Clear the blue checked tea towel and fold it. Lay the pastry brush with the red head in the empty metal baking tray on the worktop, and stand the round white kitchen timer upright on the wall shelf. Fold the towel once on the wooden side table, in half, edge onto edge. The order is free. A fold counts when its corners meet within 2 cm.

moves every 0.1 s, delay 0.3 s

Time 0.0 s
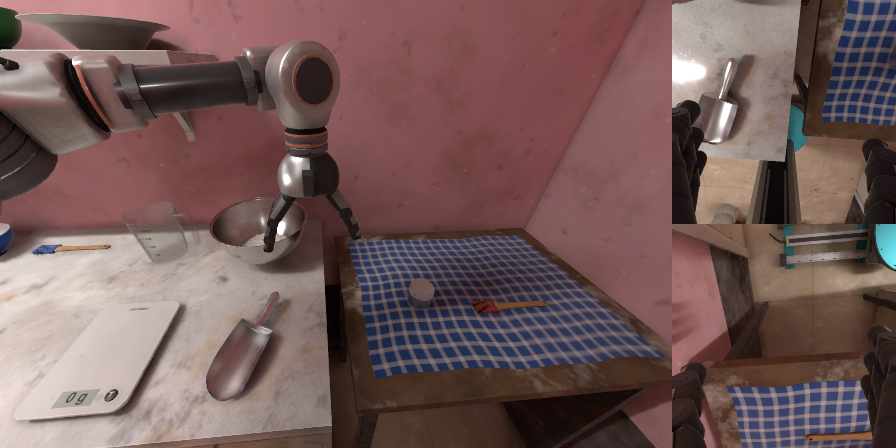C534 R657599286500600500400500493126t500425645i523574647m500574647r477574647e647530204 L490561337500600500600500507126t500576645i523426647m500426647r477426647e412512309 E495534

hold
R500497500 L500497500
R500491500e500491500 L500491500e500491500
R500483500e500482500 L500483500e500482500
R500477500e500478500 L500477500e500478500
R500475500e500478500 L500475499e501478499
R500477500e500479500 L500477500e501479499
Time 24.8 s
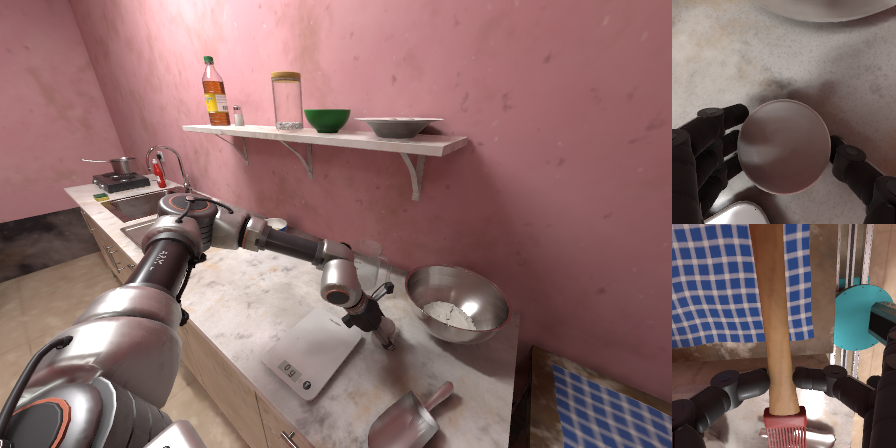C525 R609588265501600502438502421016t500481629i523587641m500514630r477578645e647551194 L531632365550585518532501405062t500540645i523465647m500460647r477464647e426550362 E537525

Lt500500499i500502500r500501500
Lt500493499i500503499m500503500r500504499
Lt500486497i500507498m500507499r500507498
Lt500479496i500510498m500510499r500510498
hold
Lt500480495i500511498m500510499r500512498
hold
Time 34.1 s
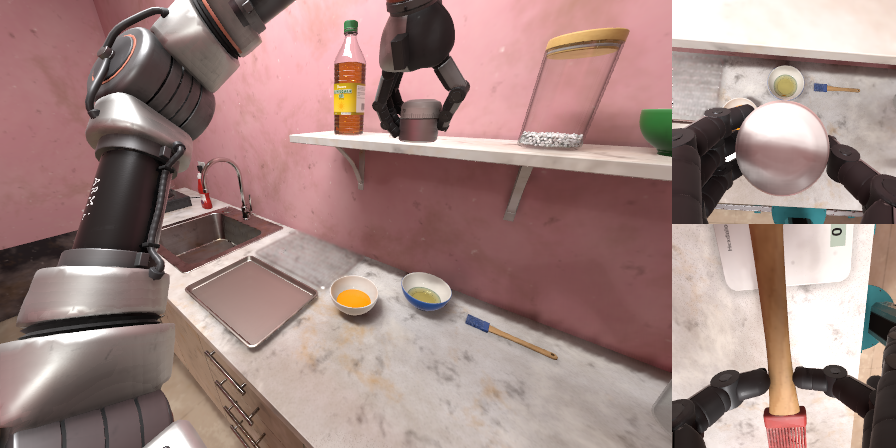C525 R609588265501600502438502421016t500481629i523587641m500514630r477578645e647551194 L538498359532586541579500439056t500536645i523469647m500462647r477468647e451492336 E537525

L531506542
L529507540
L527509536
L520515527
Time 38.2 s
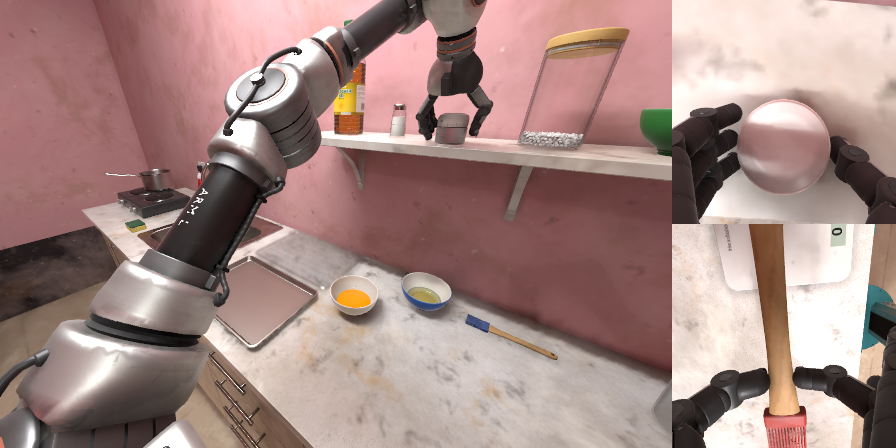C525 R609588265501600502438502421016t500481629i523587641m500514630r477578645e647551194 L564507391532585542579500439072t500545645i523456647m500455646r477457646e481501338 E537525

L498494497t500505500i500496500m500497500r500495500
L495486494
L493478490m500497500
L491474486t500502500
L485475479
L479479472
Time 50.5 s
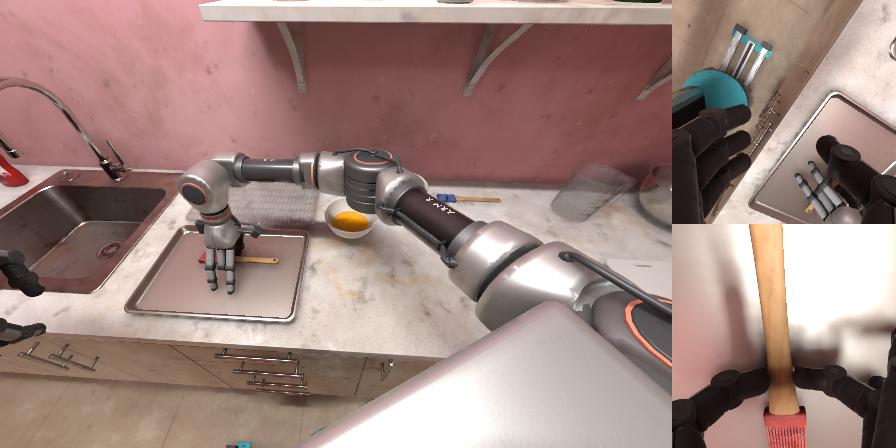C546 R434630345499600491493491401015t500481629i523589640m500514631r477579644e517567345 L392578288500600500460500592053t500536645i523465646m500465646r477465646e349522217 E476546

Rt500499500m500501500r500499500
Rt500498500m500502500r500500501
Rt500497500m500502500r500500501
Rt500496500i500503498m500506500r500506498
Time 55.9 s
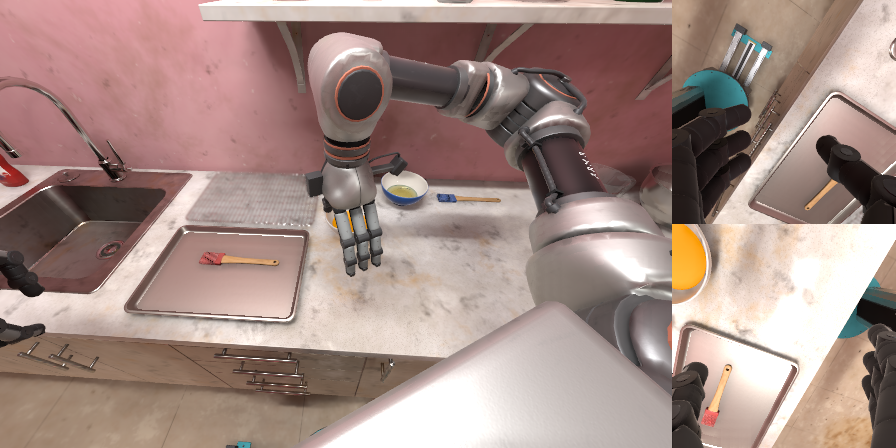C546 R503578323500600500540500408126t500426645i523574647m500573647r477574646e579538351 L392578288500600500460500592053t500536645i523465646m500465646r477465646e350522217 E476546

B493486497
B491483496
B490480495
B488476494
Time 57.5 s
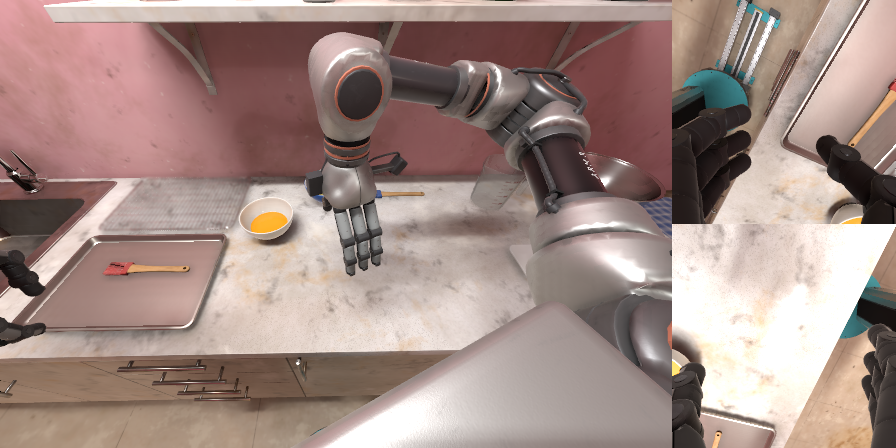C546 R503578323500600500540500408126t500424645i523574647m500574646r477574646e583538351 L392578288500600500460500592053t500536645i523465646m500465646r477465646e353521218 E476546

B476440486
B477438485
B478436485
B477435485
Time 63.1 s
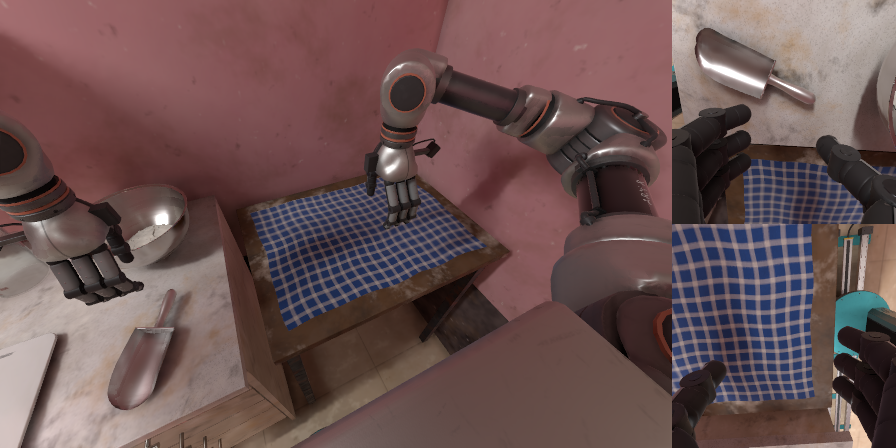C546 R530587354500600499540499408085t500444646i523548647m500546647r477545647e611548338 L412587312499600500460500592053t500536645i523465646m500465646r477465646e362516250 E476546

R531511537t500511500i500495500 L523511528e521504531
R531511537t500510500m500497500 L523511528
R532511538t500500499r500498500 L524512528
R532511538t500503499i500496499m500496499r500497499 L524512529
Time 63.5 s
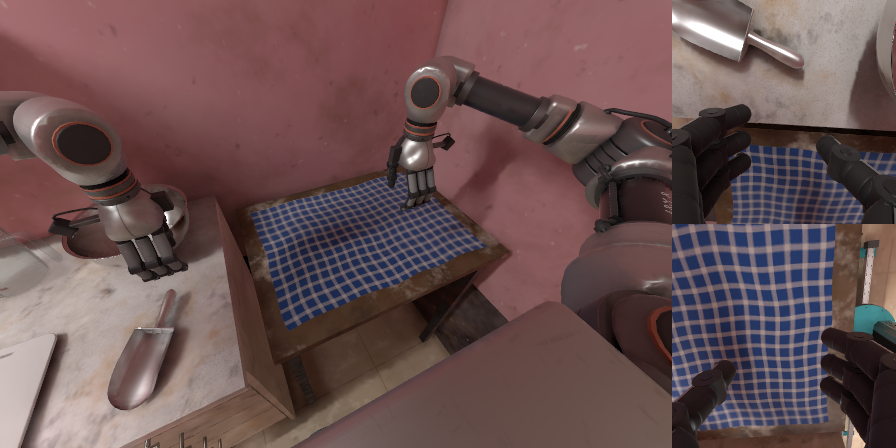C546 R545592370500600499540499408066t500453645i523538647m500537647r477537647e618550333 L423592324499600499460500592053t500536645i523465646m500465646r477465646e371517265 E476546

R531512538t500504500i500499500m500499500r500499500 L524511529
R531511538t500503500i500499500m500499500r500499500 L524511528
R531511537t500506500i500498500m500498500r500498500 L523511528
R531511537t500501500i500501500m500501500r500501500 L523511528
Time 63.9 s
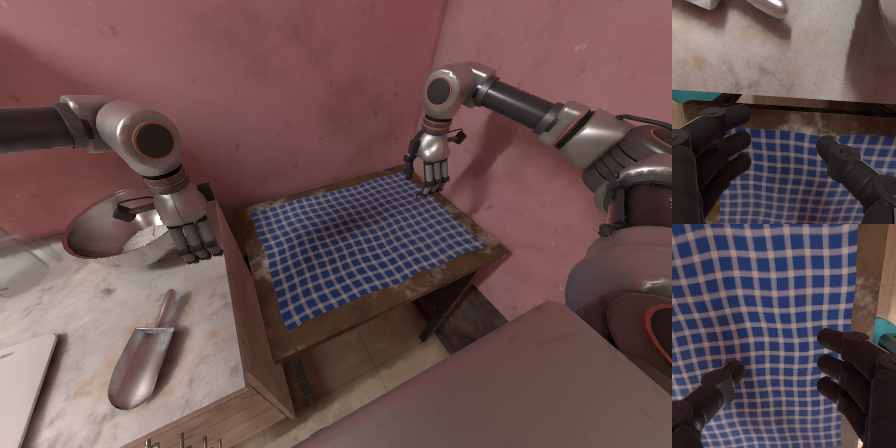C546 R558597385500600499540499408059t500458645i523535647m500535647r477534646e620552331 L432597335499600500460500592053t500536645i523465646m500465646r477465646e379520275 E476546

R530511538t500502500 L524511528
R530511538 L524511528
R527510534e486499512 L521510526
R523509529e485498512 L518509522
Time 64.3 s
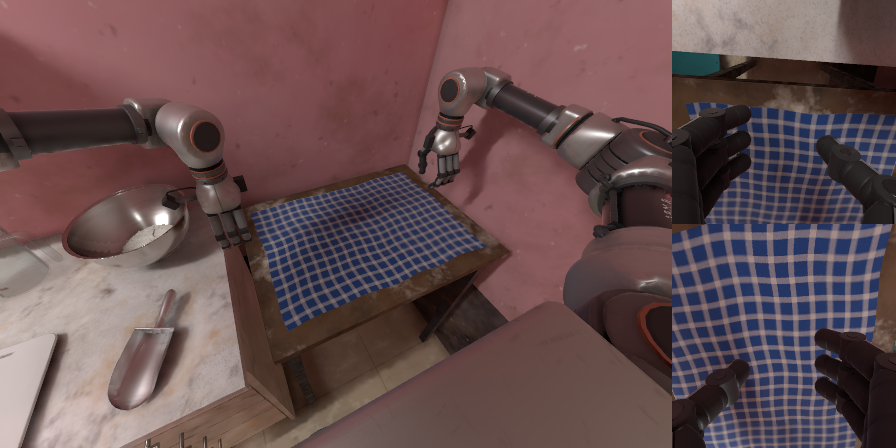C546 R574603403499600499540499408053t500463645i523534647m500534646r477534646e617553334 L445603350500600499460500592053t500536645i523465646m500465646r477465646e395527289 E476546

R517506523 L514507517
R512504517 L510505512
R506502510 L505502506
hold
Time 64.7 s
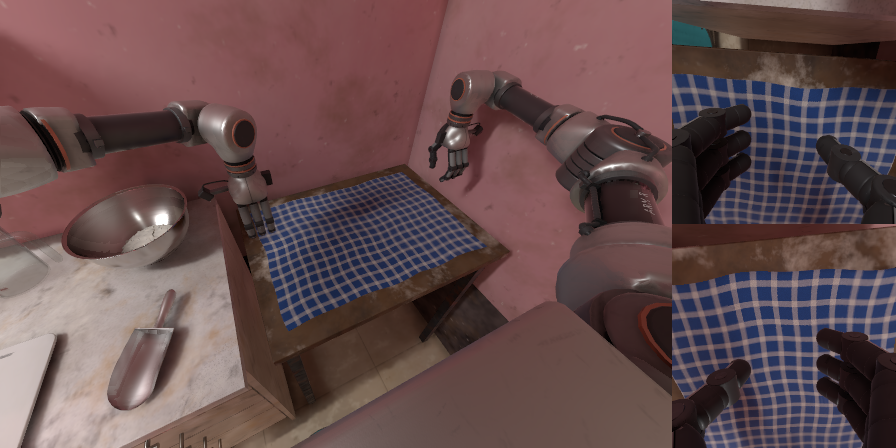C546 R586607417499600499540499408054t500463645i523535647m500535646r477535646e610553339 L454607360500600499460500592053t500536645i523465646m500465646r477465646e406533295 E476546

L500500500
hold
hold
hold
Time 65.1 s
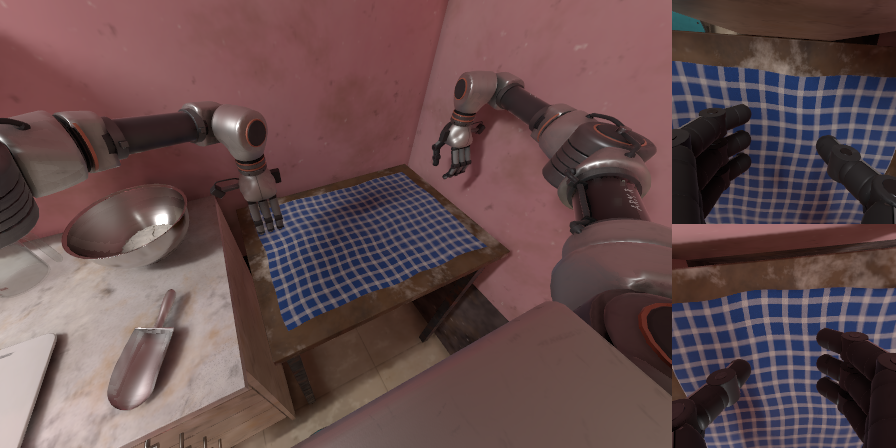C546 R589608421500600500540500408054t500463645i523535647m500535646r477535646e608553340 L456608363500600500460500592053t500536645i523465646m500465646r477465646e408534296 E476546

R499510500500499500500 L501510501500499499500
R498521499 L501521501500498499500
R497531499499498499500 L502531502499498500500
R497538499499497499500 L503537502499498500500
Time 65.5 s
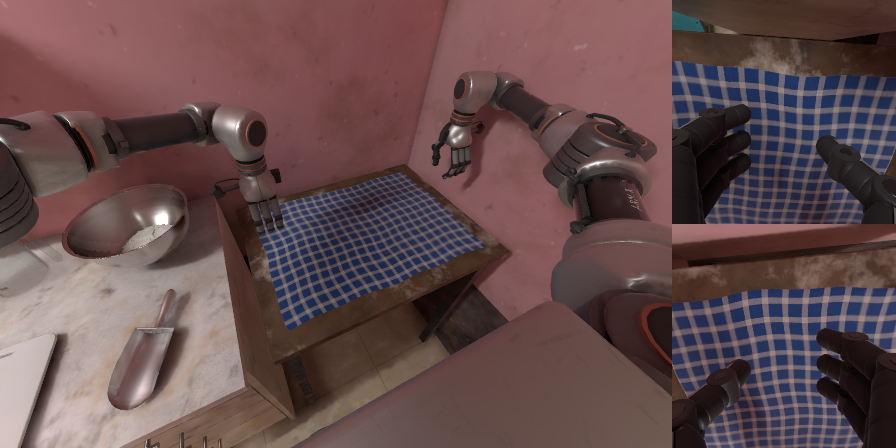C546 R589608421500600500540500408054t500463645i523535647m500535646r477535646e608554340 L456608363500600500460500592053t500536645i523465646m500465646r477465646e408535297 E476546

R498541499 L504541502499497499500
R498540498500498500500 L504541502e509523505
R498537498 L502538502500498500500
R499534499500499500500 L502533501
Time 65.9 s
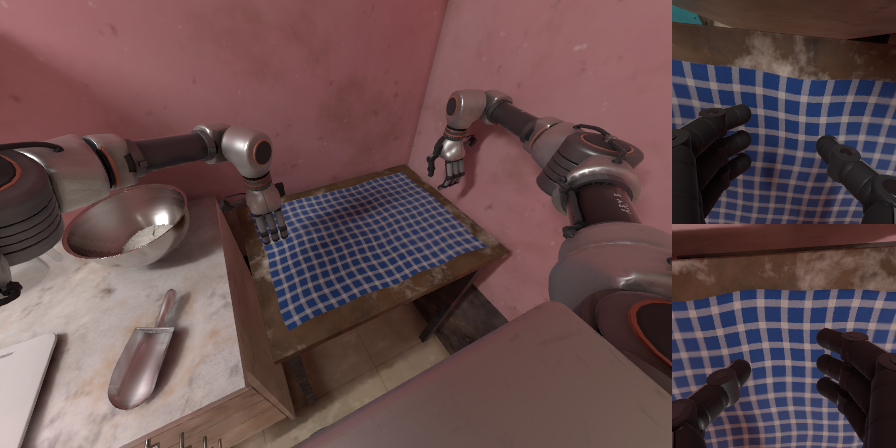C546 R588623420501600499543499410054t500463645i523535647m500535646r477535646e607560340 L457623363501600499457501590053t500536645i523465646m500465646r477465646e411545299 E476546

R499528500 L501528500
R499522500 L500522500
R500515500 L500515500
R501509500 L500509500
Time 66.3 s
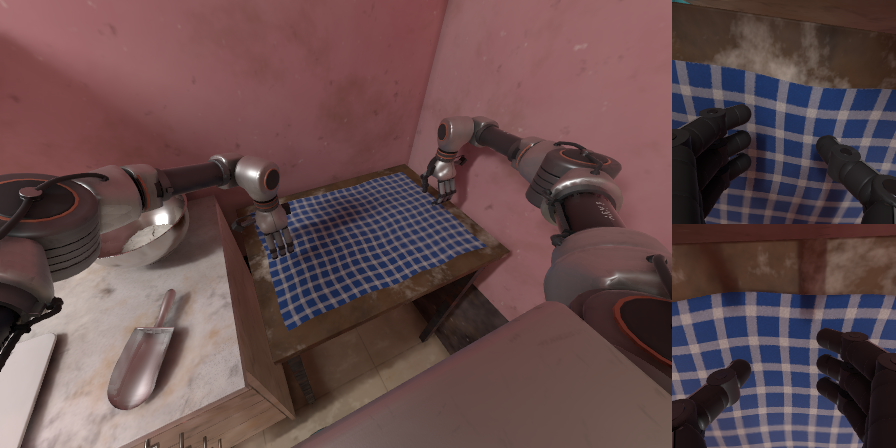C546 R587637420501600498545498411054t500463645i523535647m500535646r477535646e606565341 L458637364501600498455502589053t500536645i523465646m500465646r477465646e414552300 E476546

R500504500 L500505499
hold
hold
hold
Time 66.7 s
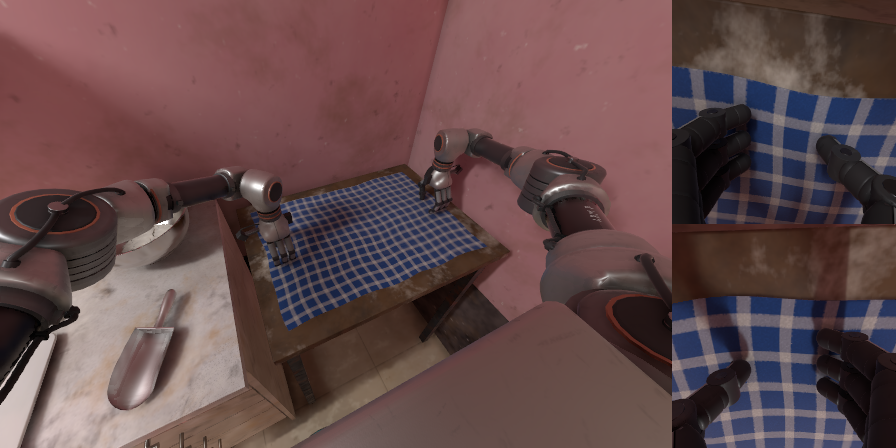C546 R587645420501600499545498411054t500463645i523535647m500535646r477535646e604569341 L458645364501600498455502589053t500536645i523465646m500465646r477465646e415557300 E476546

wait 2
R500501500 L500501500
R500502500 L500502500
R500503500 L500503500
hold
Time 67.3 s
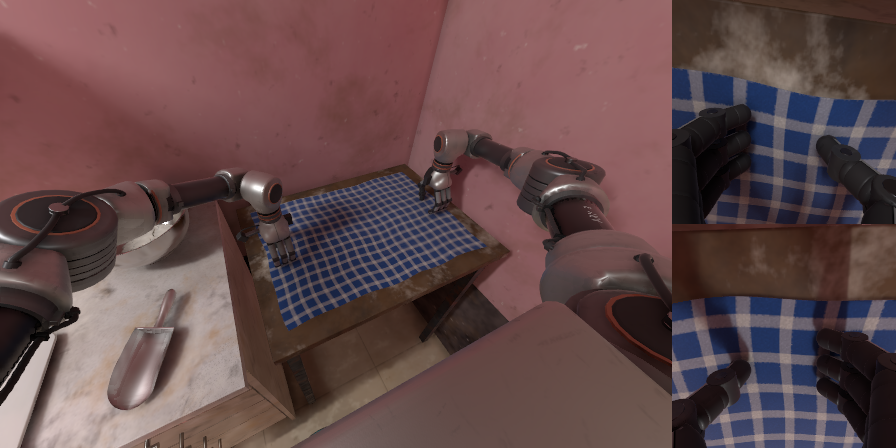C546 R587645420501600499545498411054t500463645i523535647m500535646r477535646e604569341 L458645364501600498455502589053t500536645i523465646m500465646r477465646e415557300 E476546

R500503500 L501503500
hold
R500503500
L500503501
Lt500501501i500500501
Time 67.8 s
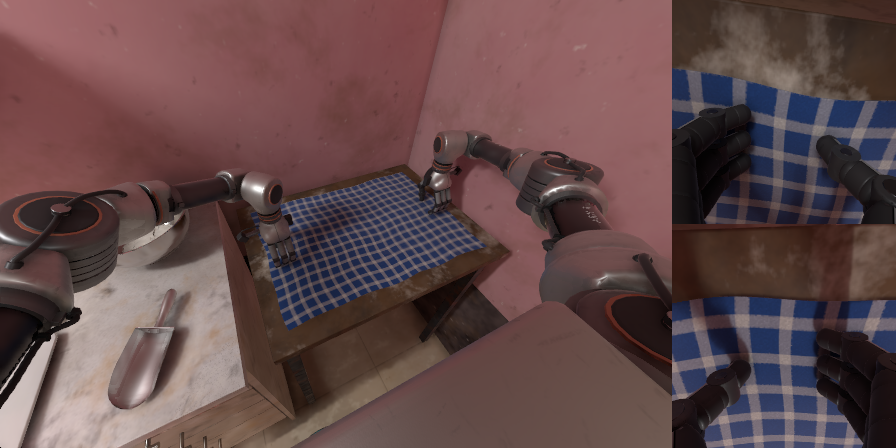C546 R587646420501600499545498411054t500463645i523534647m500535646r477535646e604569342 L458646364501600499455502589053t500536645i523465646m500465646r477465646e415557301 E476546

Ri500501500 Li500500501
Rt500503500i500498500m500498500r500498500 Lt500498500i500502500m500503500r500502500
Rt500505500i500495500m500495500r500495500 Lt500495500i500505500m500505500r500505500
R500504500
Rt500505500i500495500m500495500r500495500 L501504500t500495500i500505500m500505500r500505500
Rt500505500i500495500m500495500r500495500 Lt500495500i500505500m500505500r500505500
Rt500505500i500495500m500495500 Lt500495500i500505500m500505500r500505500
R501505501t500505500i500495500m500495500r500496500 L500505500t500495500i500505500m500505500r500505500
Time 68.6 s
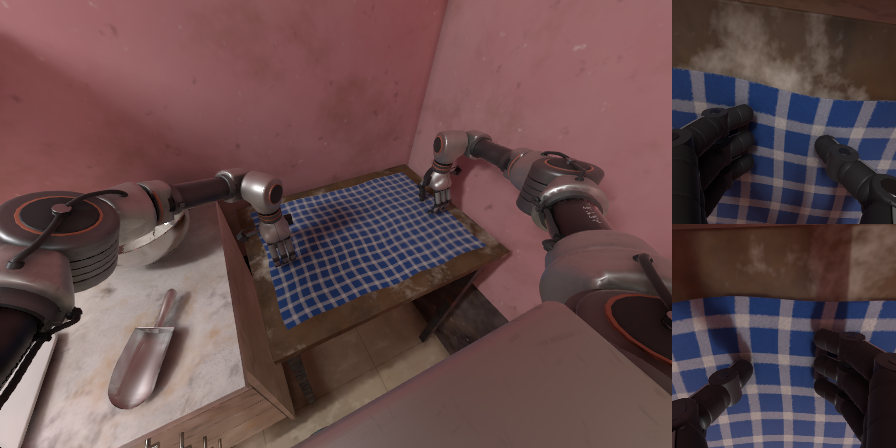C546 R587646420501600499545499411048t500466645i523531646m500531646r477531646e604569342 L458645365501600499455502589047t500534645i523468647m500469646r477469646e415557301 E476546

Rt500505500i500495500m500495500r500496500 Lt500495500i500505500m500505500r500505500
Rt500505500i500495500m500495500r500496500 L500504500t500495500i500505500m500505500r500505500
Rt500505500i500495500m500495500r500496500 Lt500495500i500505500m500505500r500505500
Rt500506500i500495500m500495500r500496500 Lt500494500i500504500m500505500r500505500
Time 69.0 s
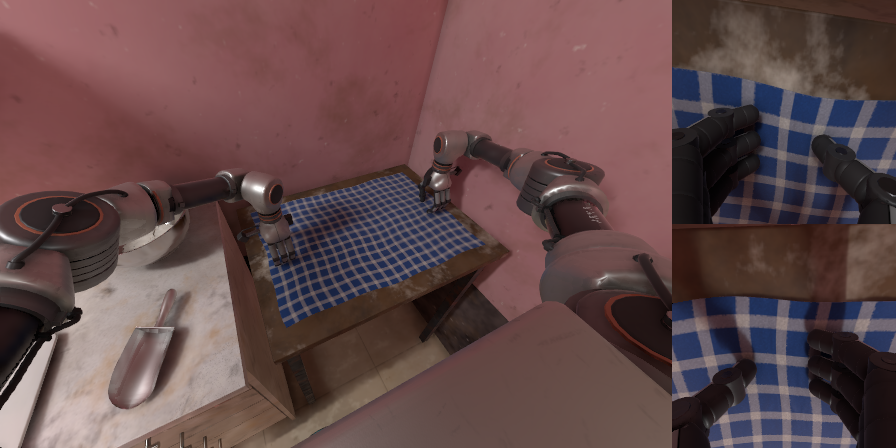C546 R587646420501600499545499411040t500469645i523526646m500526646r477527646e604569342 L458645365501600499455501589040t500532645i523472646m500474646r477474646e415557301 E476546

R501504500i500496500m500495500r500496500 L501505500i500504500m500505500r500505500
Rt500506499i500496500m500495500r500496500 Lt500494499i500504500m500505500r500505500
R501505500t500506499i500496500m500495500r500496500 Li500504500m500505500r500505500
Ri500496500m500495500r500496500 Lt500494499i500504500m500505500r500505500
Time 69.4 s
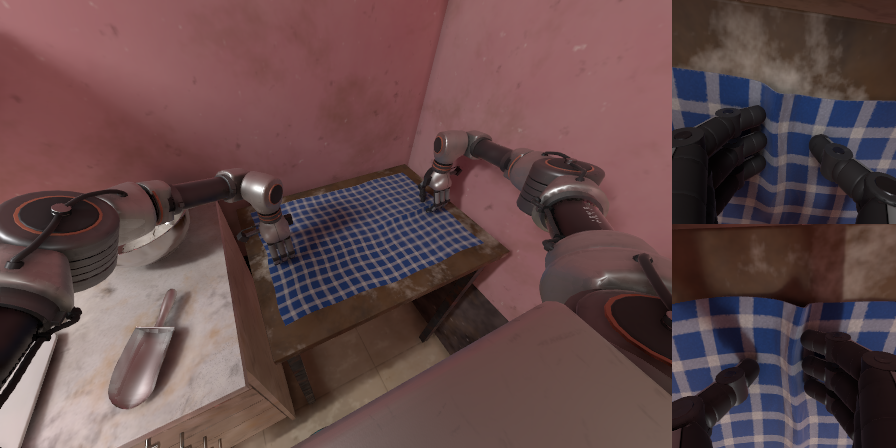C546 R587646420501600499545499411032t500471645i523521646m500521646r477522646e604569341 L458645365501600499455501589032t500529645i523478646m500480647r477479647e415557301 E476546

Rt500505500i500496500m500496500r500496500 L500504500t500495500i500504500m500505500r500505500
Rt500505500i500496500m500496500r500496500 Lt500495500i500504500m500505500r500505500
Ri500496500m500496500r500496500 Li500504500m500505500r500505500
Rt500505500i500496500m500496500r500496500 L500505500t500495500i500504500m500505500r500505500
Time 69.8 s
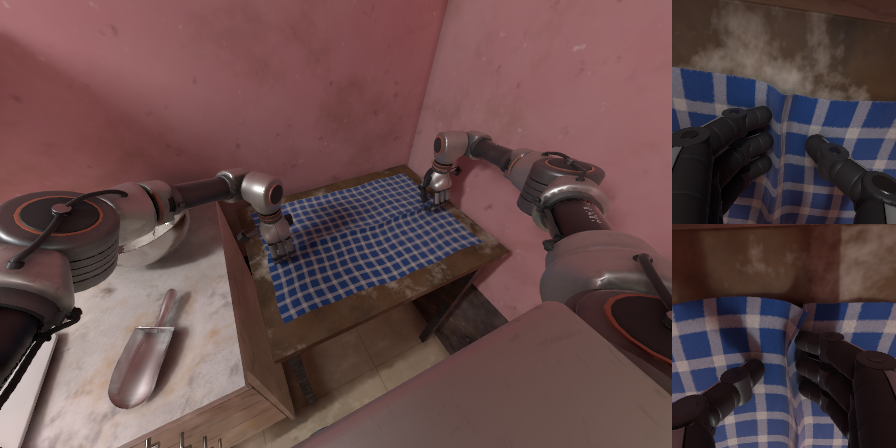C546 R587646420501600499545499411023t500476645i523516646m500516646r477518646e604569342 L458645365501600499455501589023t500525645i523482646m500485646r477485646e415557301 E476546

Rt500505500i500496500m500496500r500496500 Li500504500m500505500r500505500
Rt500505500i500496500m500496500r500496500 Lt500495500i500504501m500505500r500505500
Rt500505500i500496500m500495500r500496500 L500504500t500495500i500504501m500505500r500505500
Rt500506499i500496500m500495500r500496500 Lt500495500i500504500m500505500r500505500
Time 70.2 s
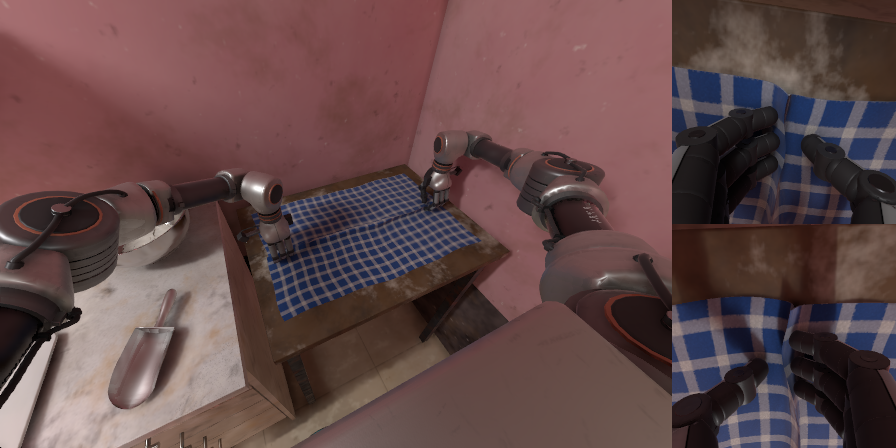C546 R587646420501600499545499411016t500479645i523512646m500512646r477513646e604569342 L458645365501600499455501589015t500523645i523487646m500490646r477490647e415557301 E476546

R501506500i500496500m500495500r500496500 Lt500494500i500505500m500505500r500505500
Rt500506499i500496500m500495500r500496500 Lt500494500i500505500m500505500r500505500
R501505500i500496500m500495500r500496500 Lt500494499i500505500
Rt500505500i500496500m500495500r500496500 Lt500493499i500505500
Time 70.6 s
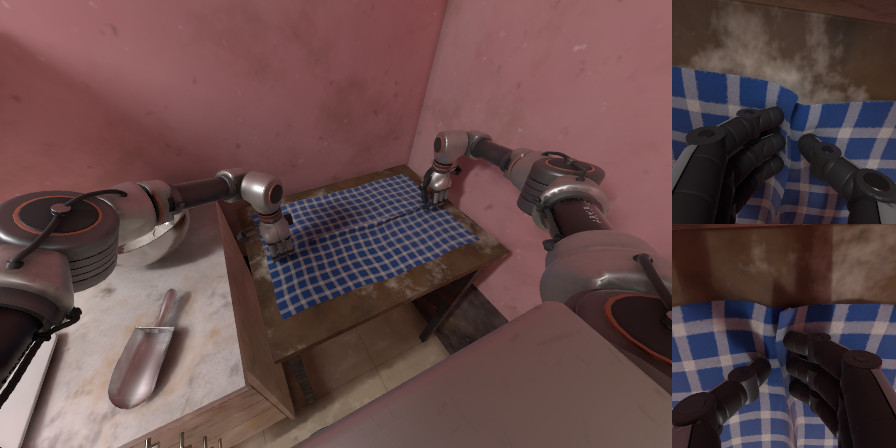C546 R587645420500600500545499411009t500481645i523508646m500508647r477509646e604569342 L458645365501600499455501589007t500520645i523492646m500495647r477495647e415557301 E476546

Rt500504500i500496500m500496500r500496500 Lt500493499i500504500
Rt500505500i500496500m500501500r500496500 Lt500497499i500501500m500502499r500502499
R500506501t500506500r500496500 Lt500490496i500504498m500506497r500506497
Rt500505498i500498499m500496499r500499499 Lt500484493i500507497m500510496r500509496
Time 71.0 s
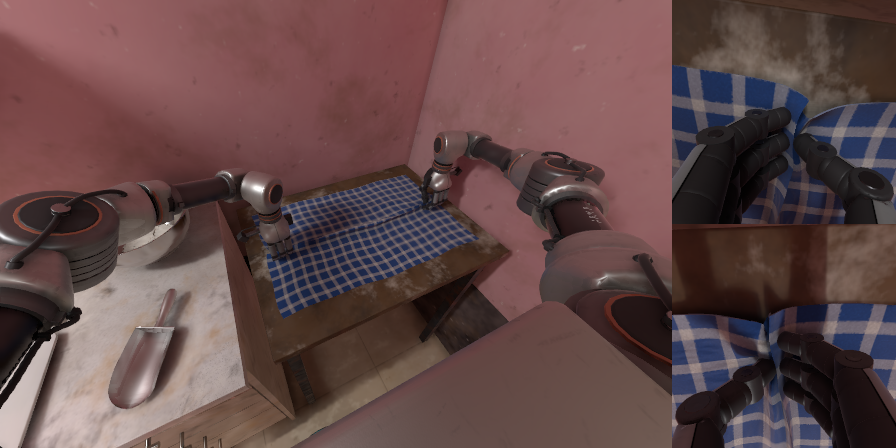C546 R587646420501600499545499411001t500485645i523504646m500503646r477505646e604569342 L458645365501600499455501589002t500517646i523497647m500497647r477498647e415557301 E476546

Rt500512494i500495497m500491497r500495497 L500505500t500479490i500509495m500513494r500510495
R501505500t500518491i500491496m500487495r500491496
Rt500520490i500491496m500487495r500491496 Lt500481491
Li500502499
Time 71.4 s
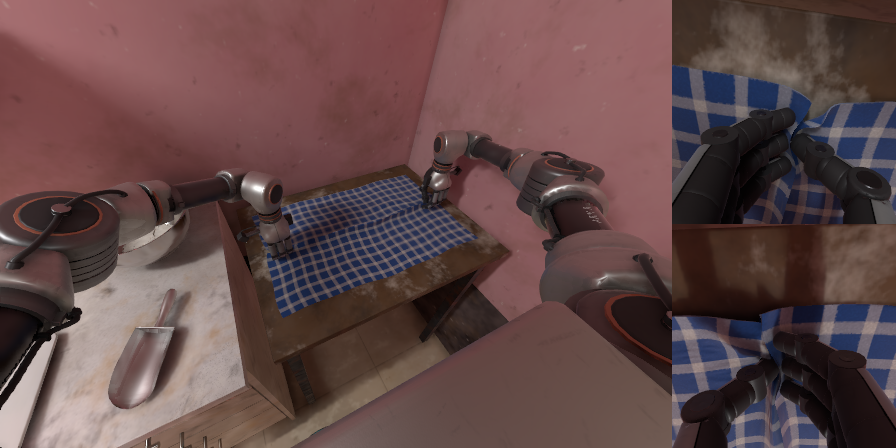C546 R587645420501600499545499411000t500487645i523501646m500505647r477502646e604569342 L458645365501600499455502589000t500514645i523502645m500497647r477503645e415557301 E476546

Ri500496498 Lm500513495
hold
hold
R501501501 L500501501
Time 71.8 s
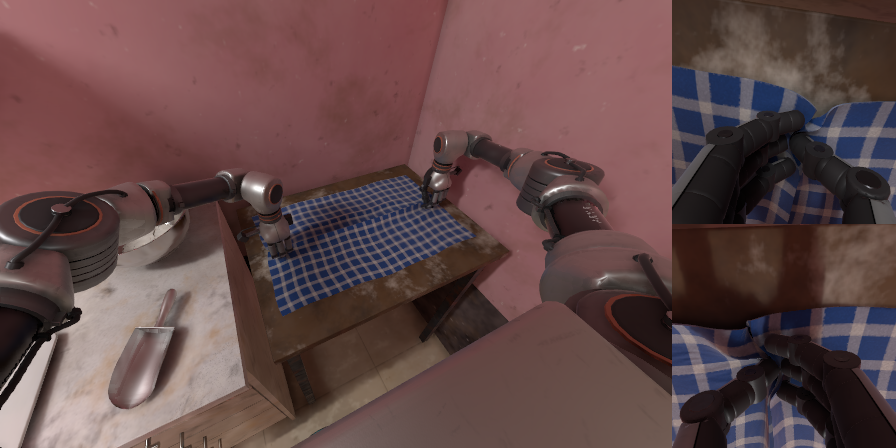C546 R587645420501600499545499411000t500487645i523494644m500504647r477499645e604569342 L458645365501600499455502589000t500514645i523506642m500497647r477505644e415557301 E476546

R501497501 L500496501
R500491502 L499490502
R499484503 L498484502
R498478504 L497479503
R498474505 L496475506
R497472507 L496472508
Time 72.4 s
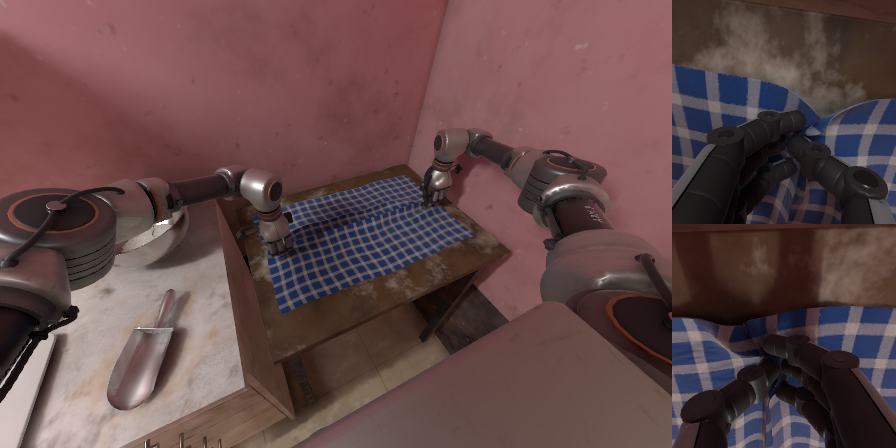C546 R587643420501600499545498411000t500488645i523493643m500505647r477498644e604567341 L458642364501600498455502589000t500511644i523507642m500496648r477505644e414555300 E476546

R496473509 L497472508
R497483506 L498483505
R500494502 L499495502
hold
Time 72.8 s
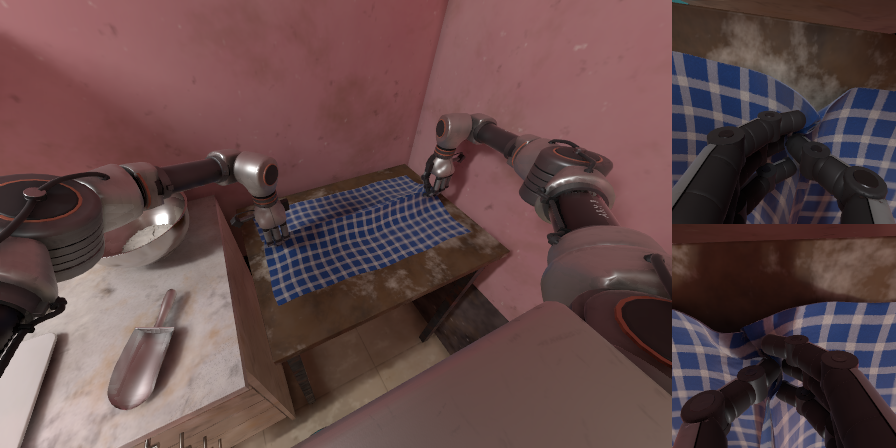C546 R585631423501600499545499411000t500488645i523492643m500505647r477498644e602562343 L457630367501600499455502589000t500511644i523507642m500496648r477505644e414549300 E476546

L500500500
hold
hold
hold
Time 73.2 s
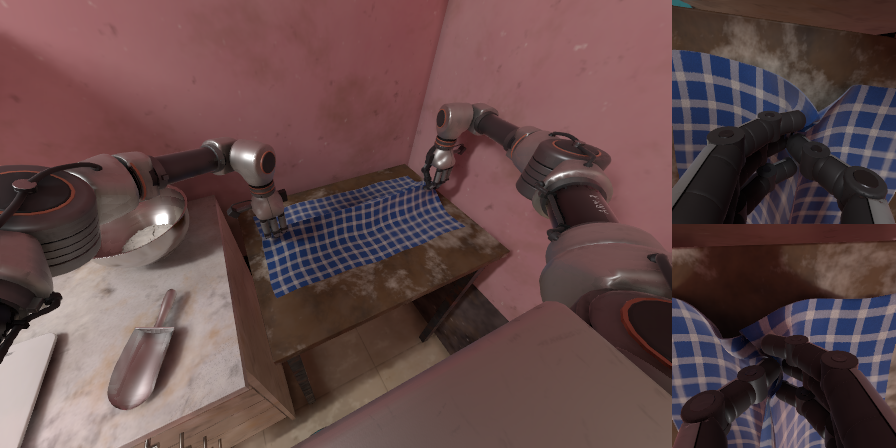C546 R585628424501600499545498411000t500488645i523492643m500505648r477498644e602562343 L456628368501600498455502589000t500511644i523507642m500496648r477506644e414548300 E476546

hold
R497492506502500501500 L497492506503500501500
R494483513505500502500 L494484512506500502500
R491475519508500504500 L491476517508499504500
R489471522510499505500 L490471521510499505500
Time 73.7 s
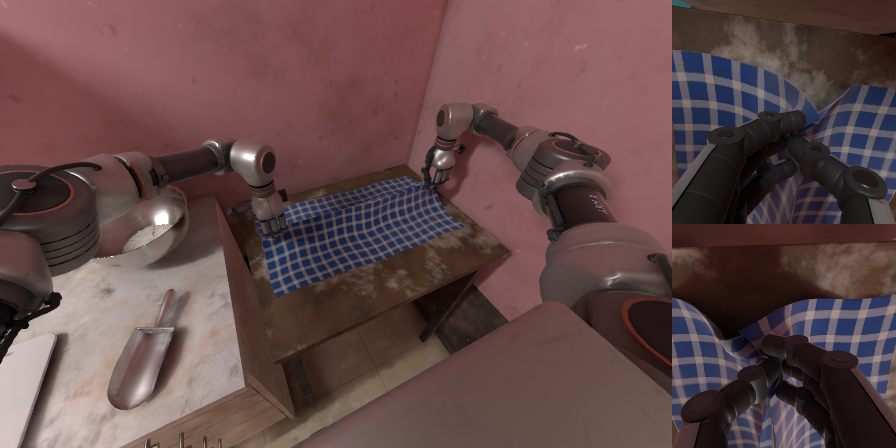C546 R584627425500600500545500411000t500488645i523492643m500505648r477498644e601561344 L456626369500600500455500589000t500511644i523507642m500496648r477506644e414547300 E476546

R489469524511499505500 L489468523510500505500
R489469525511500504500 L489468523510500505500
R489468525511500504500 L489469523511500505500
R489469525511500505500 L489469523511500505500
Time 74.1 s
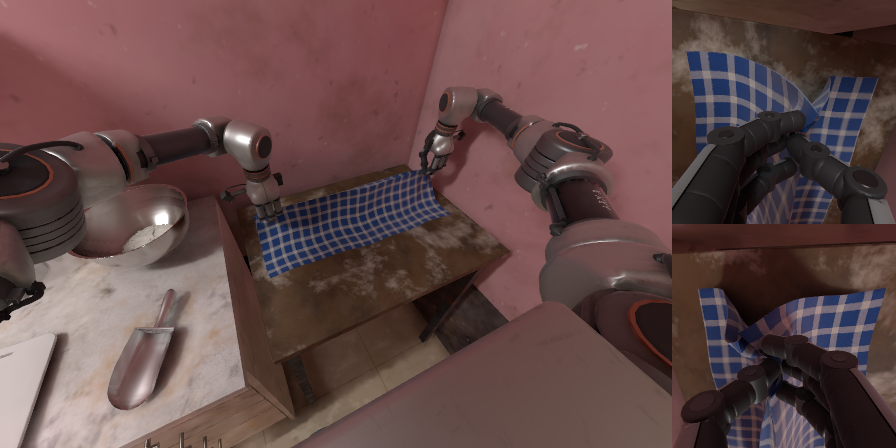C546 R581616433495599512545513412000t500488645i523492642m500505648r477498644e600558345 L452616377495599512455487588000t500511644i523507642m500496648r477506644e415542300 E476546

R488469525511500505500 L489469523511499505500
R489470524511500505500 L490470523511499505500
R491473521510500504500 L491473520510500504500
R492477518508500503500 L492477517508500503500
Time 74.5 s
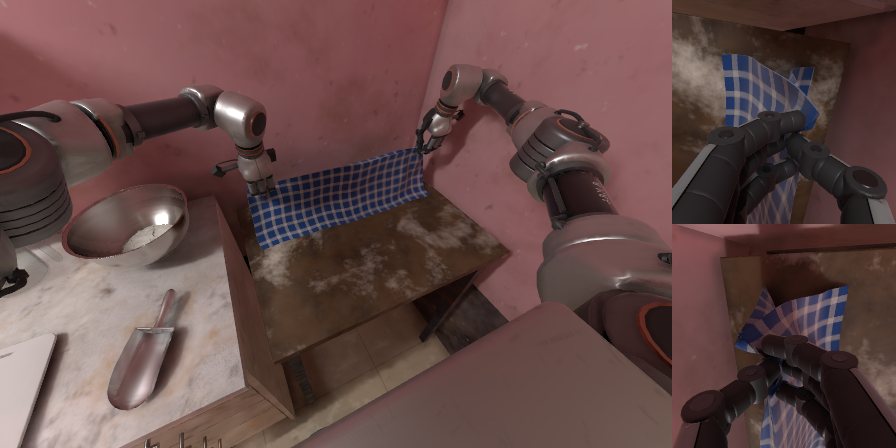C546 R575600446487595529544532416000t500488645i523492642m500505648r477498644e595553347 L447600389487595530456467584000t500511644i523507642m500496648r477506644e417533299 E476546

R494483514506500502500 L493483512506500503500
R495489509505500502500 L496489508505500502500
R501499499 L500499499503500501500
R506509490502500501500 L505510489502500501500m500515493
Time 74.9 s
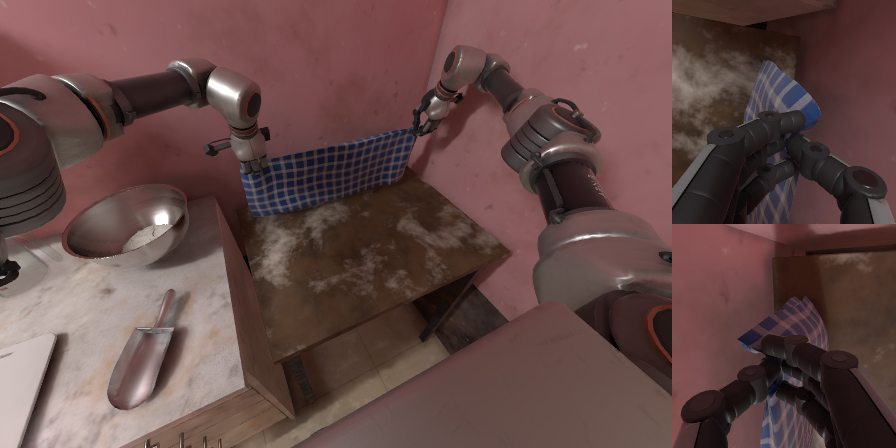C546 R571590454482590541542544421000t500488645i523492642m500505648r477498644e591550349 L443590397482589541458455579000t500511644i523507642m500495648r477506644e419529298 E476546

R510518482502500501500 L509518482
R512524476502500501500 L511522477501499501500e493488494
R513528471502499501500 L512527472502500501500
R515531468502499502500 L514531469503500501500
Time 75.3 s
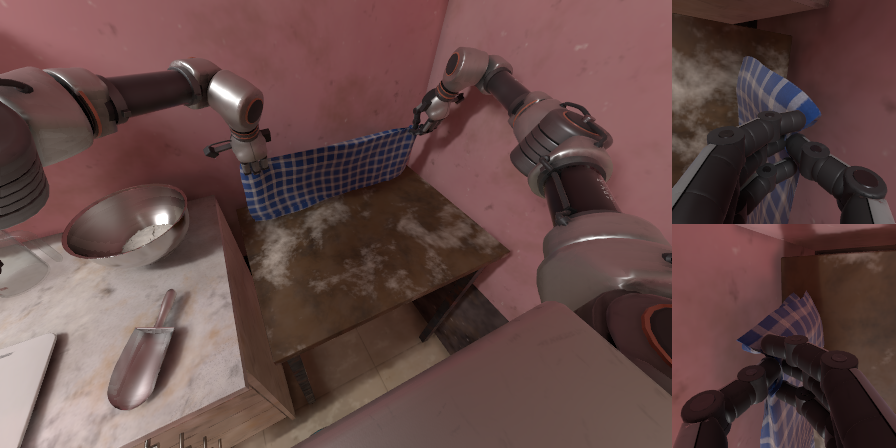C546 R572593451481588544541548423000t500488645i523492642m500505648r477498644e600553345 L445593394481588544459452577000t500511644i523507642m500495648r477506644e416526297 E476546

R515533467503500502500 L514532468503500501500
R516534467503500502500 L514532468502500501500
R516534467502500502500 L514532469502500502500e503504502
R515534467502500502500 L514533469502499502500e503509504
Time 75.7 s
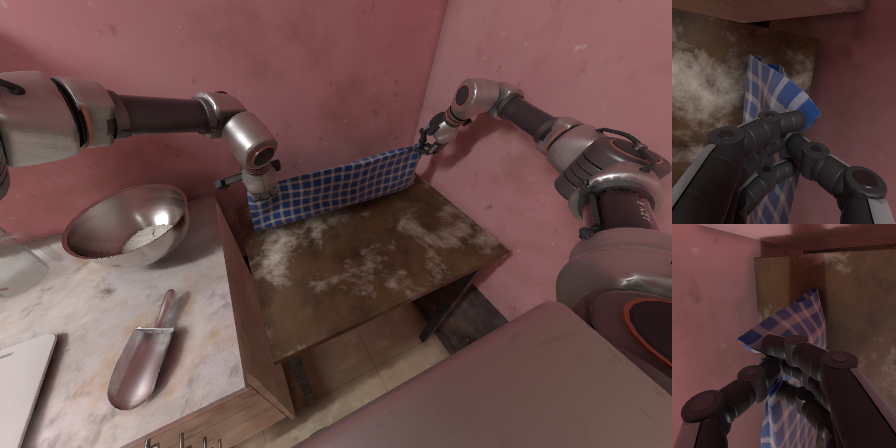C546 R578606438480585548541552425000t500488645i523492642m500505648r477498644e618559332 L451606381479585549460447575000t500511644i523507642m500495648r477506644e415521295 E476546

R515535467503499502500 L514533469503499501500e502513505
R515534467503499502500 L514533468503500501500e505514506
R515534467502500502500 L515533468503500501500e506518507
R516533467502500502500 L515532468503499502500e507523508
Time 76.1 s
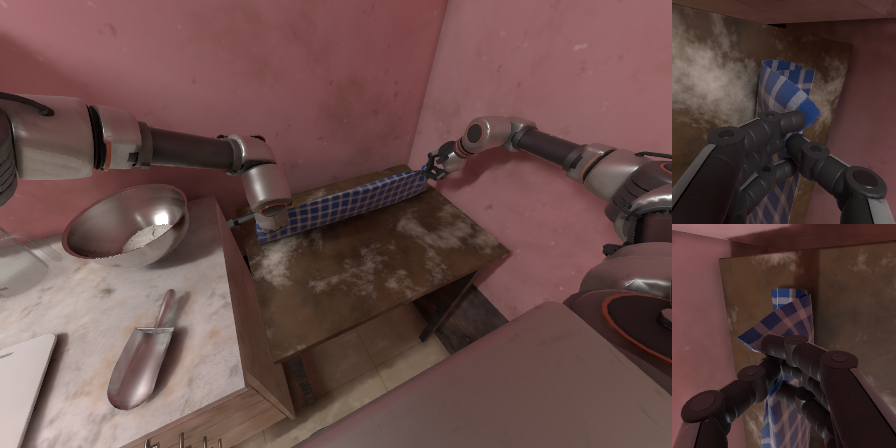C546 R584619426478583552539556427000t500488645i523492642m500505648r477498644e628560322 L456619369477583552461444573000t500511644i523507642m500495648r477506644e416522295 E476546

R516531466502500501500 L515529468e503526507
R516528466502500501500 L514526468501500501500e502527506
R514523469 L512522471
R512517474 L511516476e505519504
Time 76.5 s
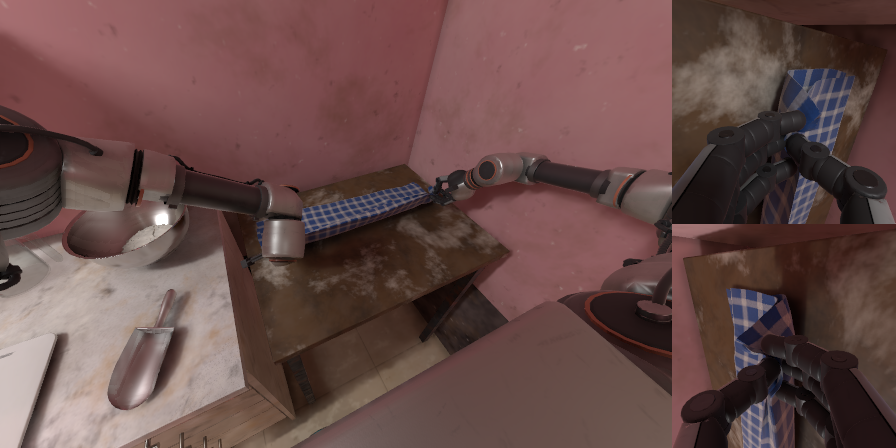C546 R591634410476580556538560430000t500488645i523492642m500505648r477498644e638557308 L463635352475579556462439570000t500511644i523507642m500495648r477506644e419534299 E476546

R509512481 L508511483e498517502
R505509487 L505508488e497514501
R503505494 L502504494
hold
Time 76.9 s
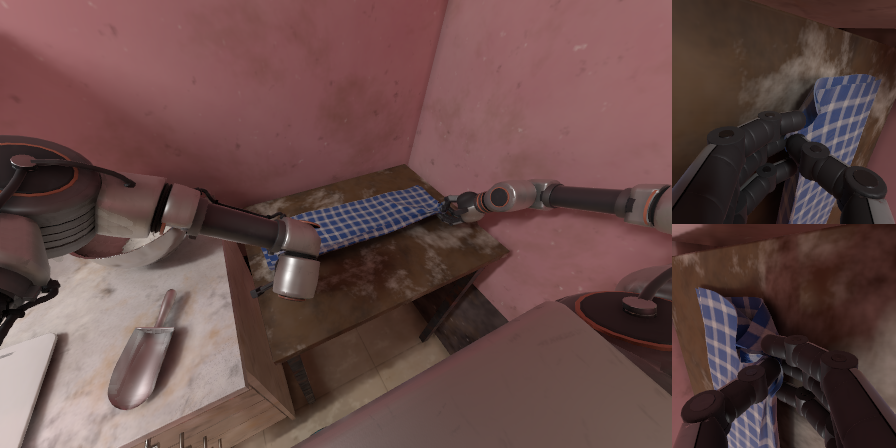C546 R596642399475579557538562431000t500488645i523492642m500505648r477498644e641554302 L468642342475579556463438569000t500511644i523507642m500495648r477506644e419542301 E476546

hold
hold
hold
hold
hold
